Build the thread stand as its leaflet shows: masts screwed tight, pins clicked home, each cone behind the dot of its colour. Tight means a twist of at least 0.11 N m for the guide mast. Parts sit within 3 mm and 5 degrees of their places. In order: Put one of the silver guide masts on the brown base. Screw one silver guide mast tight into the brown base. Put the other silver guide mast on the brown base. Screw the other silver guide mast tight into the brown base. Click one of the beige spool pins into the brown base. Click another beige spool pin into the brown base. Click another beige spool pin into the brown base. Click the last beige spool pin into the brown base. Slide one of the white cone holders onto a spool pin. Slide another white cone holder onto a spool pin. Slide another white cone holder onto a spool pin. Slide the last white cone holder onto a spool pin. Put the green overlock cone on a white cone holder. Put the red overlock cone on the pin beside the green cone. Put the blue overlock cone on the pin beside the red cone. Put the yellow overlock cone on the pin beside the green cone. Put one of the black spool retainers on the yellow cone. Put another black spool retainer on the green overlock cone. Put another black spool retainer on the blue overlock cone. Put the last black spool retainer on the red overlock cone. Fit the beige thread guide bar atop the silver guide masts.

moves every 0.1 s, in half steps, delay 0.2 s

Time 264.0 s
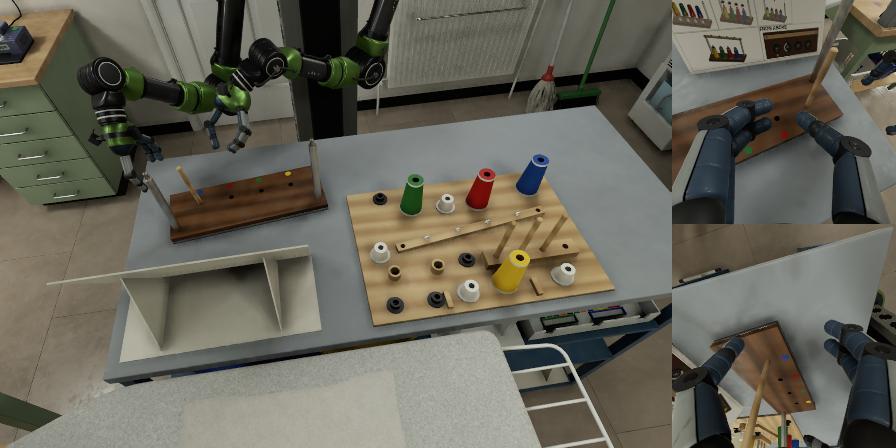C553 R377679430513599499498502600083t500449646i512548646m488550647e416673502 L429666440478557421403499526029t500524645i512477647m488477647e518673528

R555492475502490519500t500512500i500488500m500488500 L579482519500522500500t500505500i500495500m500495500
R557492476500492515500t500502500i500498500m500498500 L576482516500520500500
R557494476t500512498i500491499m500491499 L566484514500518500500t500503500i500497500m500497500
R557496476500498504500t500501500i500499500m500499500 L553488511500516500500t500502500
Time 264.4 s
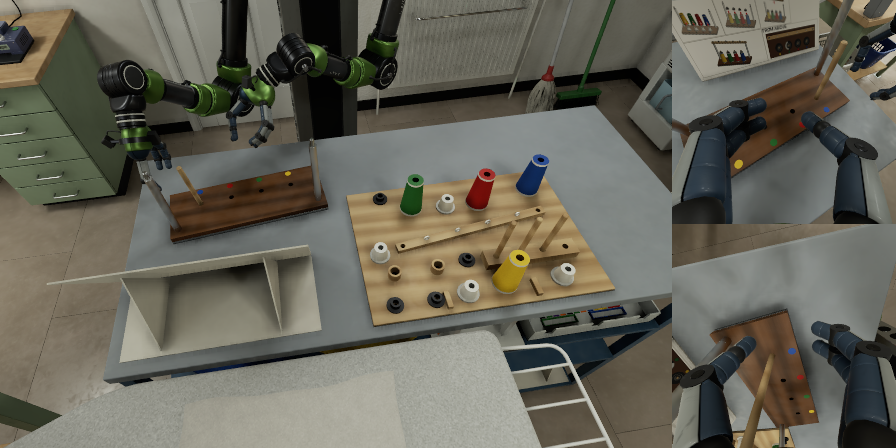C553 R386679425502600500493500600058t500462646i512536646m488538647e421674501 L442663443468557425408500539041t500530645i512472647m488472647e527676532

R555498477t500511498i500491499m500491499 L537492509
R558498478t500500501i500500501m500498500 L520496506500506500500
R554500480m500499500
R550498484t500497501
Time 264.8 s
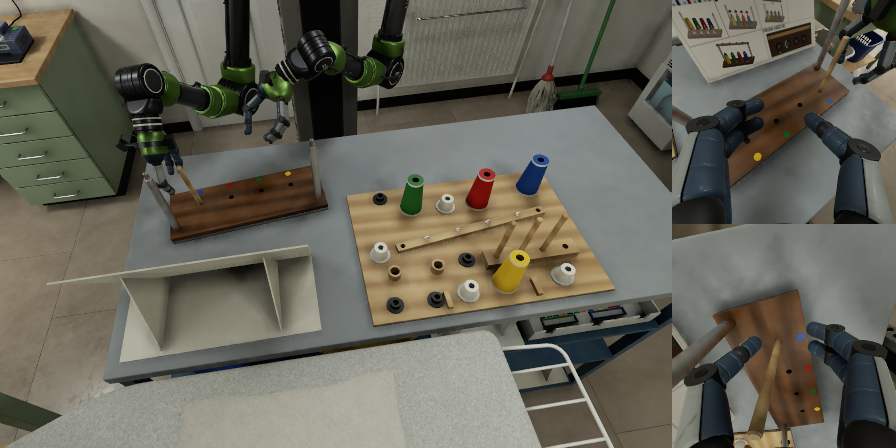C553 R395678421500600500492500600045t500469645i512531646m488532646e424675500 L449662444463557427411500545044t500531645i512470647m488470647e531677533

R543498487i500501500
R536498492t500499500
R524498495
hold
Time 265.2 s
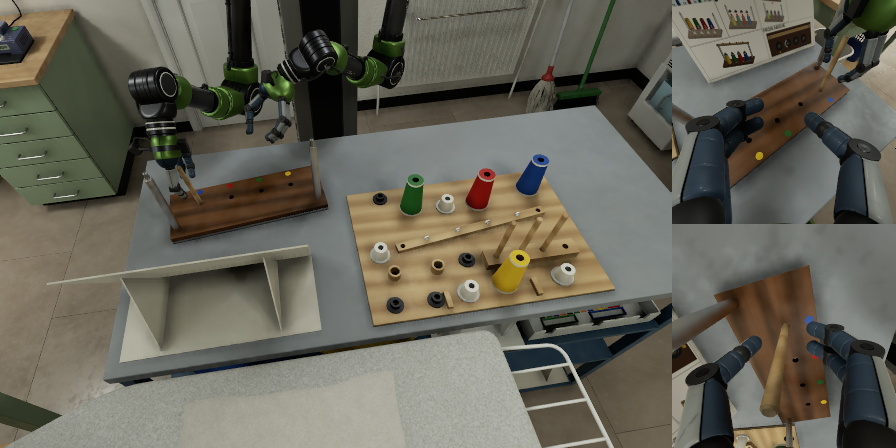C553 R403679418500600500492500600049t500466646i512533647m488533646e427675500 L449662444462557427411500546044t500531645i512470647m488470647e531677533

hold
hold
R503502501t500504500i500496500m500496500
R504504500t500509500i500491500m500491500
R506506499t500512500i500488500m500488500
